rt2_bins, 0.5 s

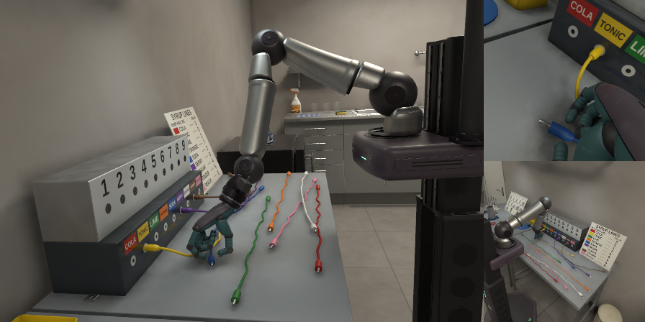R 539 180 7, -5 27 -96, 98 19 0, 15, tips 17 26 106, 17 68 108, 6 43 74, -10 40 66, -21 39 60. Base. Camera 397 965 416, 7 -97 -21, -100 -5 -7

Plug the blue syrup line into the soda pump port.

0 128 129 124 128 128 128 231 129 132 128 129 124 129 128 128 128 128 128 128 128 128 128 128 128 128
